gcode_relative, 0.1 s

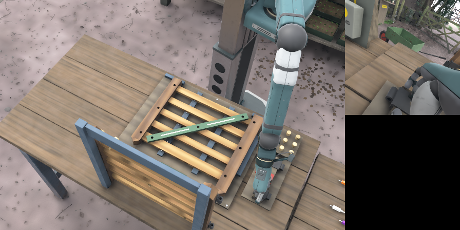R 417 -581 29, 27 4 -96, 16 -99 0, 30, tips 16 16 107, 16 79 108, 6 43 74. Base. Camera 464 -1181 1397, -34 41 -85, 77 64 0

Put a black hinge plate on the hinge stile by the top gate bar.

G91 G1 X0.0 Y0.0 Z0.0 A0.0 B0.0 C0.0 S21.6
M100 (thumb) -1.0 -10.0 1.0
M100 (index) -1.0 10.0 0.0
